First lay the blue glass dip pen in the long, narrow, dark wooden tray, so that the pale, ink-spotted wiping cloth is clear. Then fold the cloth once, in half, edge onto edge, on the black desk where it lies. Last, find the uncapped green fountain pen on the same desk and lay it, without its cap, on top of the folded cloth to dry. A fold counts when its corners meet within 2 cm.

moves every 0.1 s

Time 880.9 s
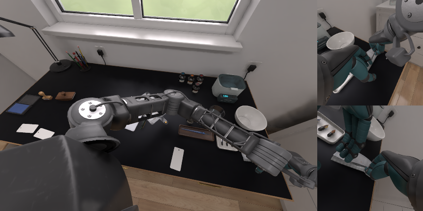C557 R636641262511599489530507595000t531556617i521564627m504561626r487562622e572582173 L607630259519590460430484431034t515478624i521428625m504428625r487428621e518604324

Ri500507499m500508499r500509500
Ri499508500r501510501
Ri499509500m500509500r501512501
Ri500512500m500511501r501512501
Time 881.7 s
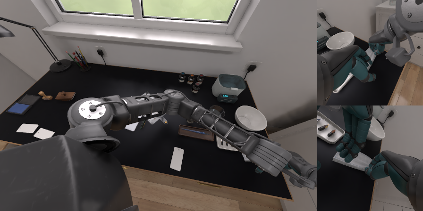C557 R636641262511599489530507595014t531557616i521587626m504584626r488587622e572582173 L607630259519590460430484431034t515478624i521428625m504428625r487428621e518604324

hold
hold
hold
hold
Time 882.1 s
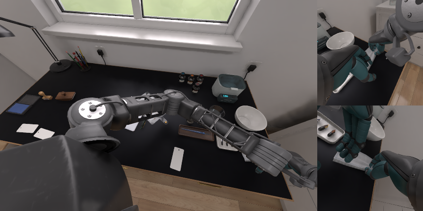C557 R636641262511599489530507595018t531557616i521590625m504590625r487590622e572582173 L607630259519590460430484431034t515478624i521428625m504428625r487428621e518604324

R500502500
R500503500
R500503500
hold
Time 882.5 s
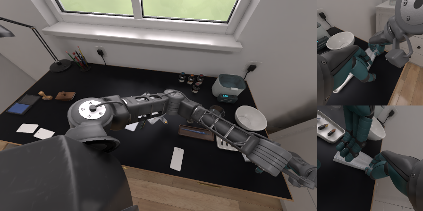C557 R636642262511599489530507595018t531557616i521590625m504590625r487590622e572582173 L607630259519590460430484431034t515478624i521428625m504428625r487428621e518604324

hold
Rt499491504i500493500m500493500r500492500
Rt502476507i501487500m500490501r499487500
Ri502491502m499491502
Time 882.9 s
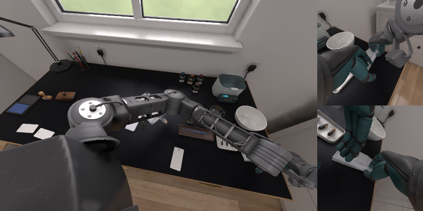C557 R636642262511599489530507595023t531543621i521581625m504582626r487581622e572582173 L607630259519590460430484431034t515478624i521428625m504428625r487428621e518604324

Rt503478504i501493501m500491501r500489500
Rt501486502i501493502m500490501r500490500
Ri501492501m500489500r501490500
Ri501492500m500489499r501491500
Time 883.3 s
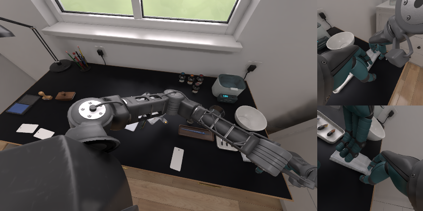C557 R636641262511599489530507595031t533526624i522574628m504570627r487568622e572582173 L607630259519590460430484431034t515478624i521428625m504428625r487428621e517605324

R499501499500500500500i500489499m500491498
hold
Ri499494500
Ri500497500
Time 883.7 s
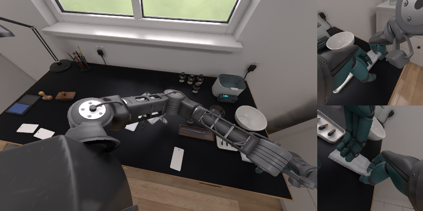C557 R636642262511599489530507595024t533525624i522564627m504563625r488564622e572582173 L607630259519590460430484431034t515478624i521428625m504428625r487428621e518604324

hold
Rt500508500
Rt499523496
Rt499523496
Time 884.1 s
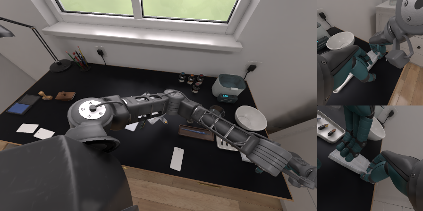C557 R636642262511599489530507595010t532538623i522563627m504563625r488564622e572582173 L607630259519590460430484431034t515478624i521428625m504428625r487428621e518604324

hold
Rt500507498
hold
hold
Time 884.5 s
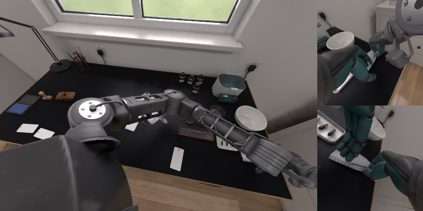C557 R636642262511599489530507595000t532549620i522563627m504563625r488564622e572582173 L607630259519590460430484431034t515478624i521428625m504428625r487428621e518604324

hold
hold
hold
Rt503519487
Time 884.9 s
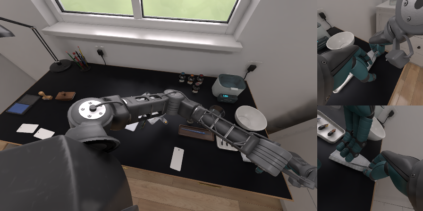C557 R636642262511599489530507595000t532549620i522563627m504563625r488564622e572582173 L607630259519590460430484431034t515478624i521428625m504428625r487428621e518604324

Rt503523484
Rt502519485
Rt500510491
hold
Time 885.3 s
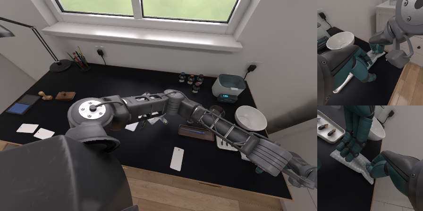C557 R636642262511599489530507595000t536568606i522565627m504563625r488564622e572582173 L607630259519590460430484431034t515478624i521428625m504428625r487428621e518605324

hold
hold
Rt499503498
hold
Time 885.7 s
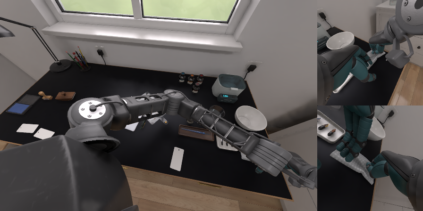C557 R636642262511599489530507595000t536569606i522565627m504563625r488564622e572582173 L607630259519590460430484431034t515478624i521428625m504428625r487428621e518605324

hold
R500499500506500498500
R500498499512500497500
R499498497514500496500
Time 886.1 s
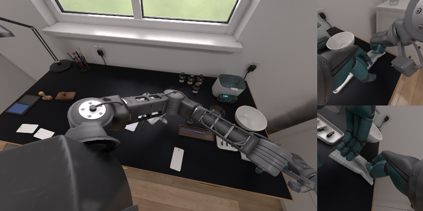C557 R636641262514599500530496595000t536569606i522565627m504563625r488564622e572584168 L607630259519590460430484431034t515478624i521428625m504428625r487428621e517605324

R499498498513500496500
R499498500509500497500
hold
hold
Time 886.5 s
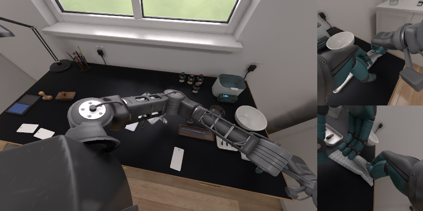C557 R636640262518598510529485594000t536569606i522565627m504563625r488564622e571587161 L607630259519590460430484431034t515478624i521428625m504428625r487428621e518604324

hold
Rt500487510i499507500m500508501r500509500
Ri498508500m501510501r501511501
Ri498516501m501514503r501515502
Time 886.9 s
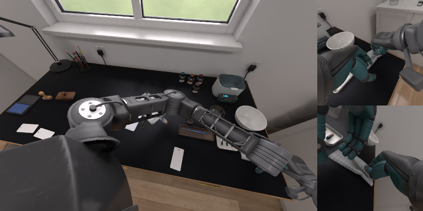C557 R636640262518598510529485594000t536559614i521571627m504571626r488573623e571587161 L607630259519590460430484431034t515478624i521428625m504428625r487428621e518604324

Ri499516501m500515503r500515501
Ri500516500m500514502r500515501
Ri500516499m500512500r499515500
Ri500513498m500511499r499515499
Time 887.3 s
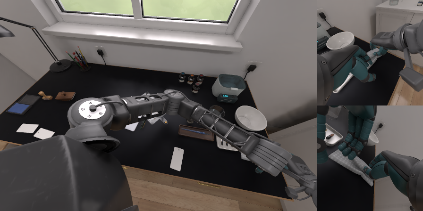C557 R636640262518598510529485594019t536556616i520592627m504588628r488592624e571587161 L607630259519590460430484431034t515478624i521428625m504428625r487428621e518604324

Ri500510498m500511498r499514498
Ri501508498m500511498r500509498
Ri501505499m500509498
hold
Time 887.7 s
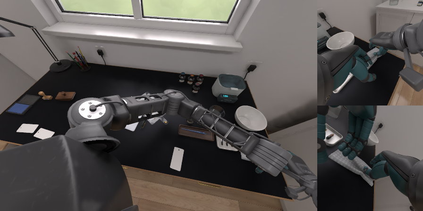C557 R636640262518598510529485594030t536556616i521602625m504601626r488603622e571587161 L607630259519590460430484431034t515478624i521428625m504428625r487428621e518604324

hold
R503500505 L497498499
R507500511 L494496499
R509497516t501500500 L492495499
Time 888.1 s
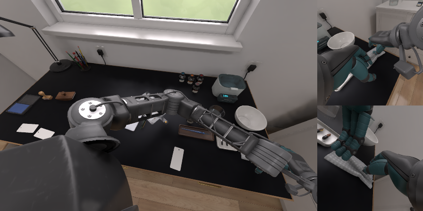C557 R638640265518598510529485594031t536556616i521602625m504602626r488603622e571587165 L606629259519590460430484431034t515478624i521428625m504428625r487428621e517604325

R509494517t502499501 L493495499
R509488513t502498501 L493495498
R509484507t502496502 L493495498
R508481500t503495502 L493495498
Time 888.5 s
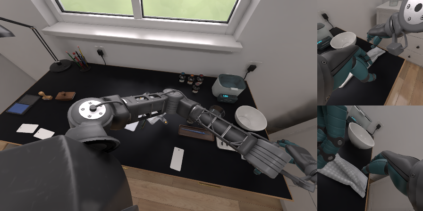C557 R641635270518598510529485594034t538553618i521602625m504602626r488603622e571586172 L602627258519590460430484431034t515478624i521428625m504428625r487428621e517605326

R506481495t502497501 L493496498
R506481492t502498501e502489495 L493496498
R505482492e502488495 L492495498
R504485493t501500500 L493495498
